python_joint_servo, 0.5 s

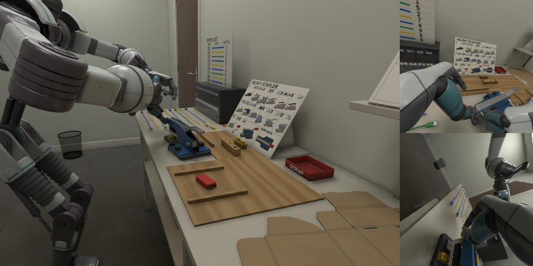R joints 88 59 -90 129 79 -20 -55, 526 -10 103, 47 39 -80, -31 91 26, 0, tips 22 46 153, 24 71 155, 9 56 78. L joints 92 69 -90 142 22 -47 121, 545 83 191, 11 -69 -71, -99 -16 0, 34, tips 21 -20 153, 21 -95 154, 9 -55 93. Torso joints 467. Camera 534 -1143 385, 14 95 -30, 99 -14 0
right.servo_j([1.532, 1.025, -1.576, 2.250, 1.375, -0.353, -0.953])
right.gripper.move(0.000)
right.move_thumb(0.022, 0.046, 0.153)
right.move_index(0.024, 0.071, 0.155)
right.move_middle(0.009, 0.056, 0.078)
left.servo_j([1.607, 1.203, -1.564, 2.485, 0.380, -0.827, 2.113])
left.gripper.move(0.034)
left.move_thumb(0.021, -0.020, 0.153)
left.move_index(0.021, -0.095, 0.154)
left.move_middle(0.009, -0.055, 0.093)
torso.move(0.467)

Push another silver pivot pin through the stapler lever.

right.servo_j([1.534, 1.022, -1.576, 2.244, 1.382, -0.354, -0.957])
right.move_thumb(0.023, 0.053, 0.151)
right.move_index(0.025, 0.063, 0.152)
right.move_middle(0.009, 0.056, 0.079)
left.servo_j([1.607, 1.203, -1.564, 2.485, 0.379, -0.827, 2.113])
left.gripper.move(0.035)
left.move_index(0.021, -0.096, 0.154)
